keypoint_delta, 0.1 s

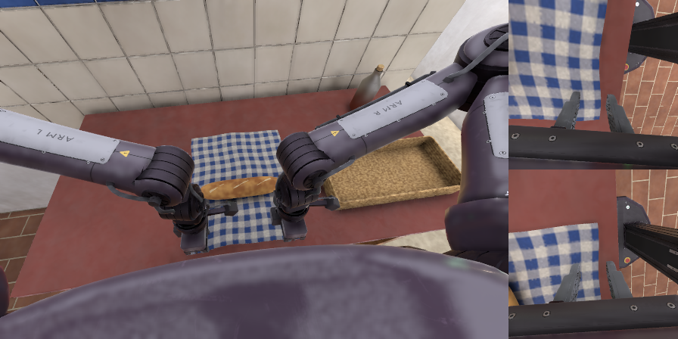R 86 547 134, 2 99 -14, 12 -14 -98, 36. L -132 547 108, 2 99 -14, 12 -14 -98, 36. Base. Camera 595, 0 86 51, 100 0 0

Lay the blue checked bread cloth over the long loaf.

R501503497498498506498501505 L500503497500501504500499504 B500500500
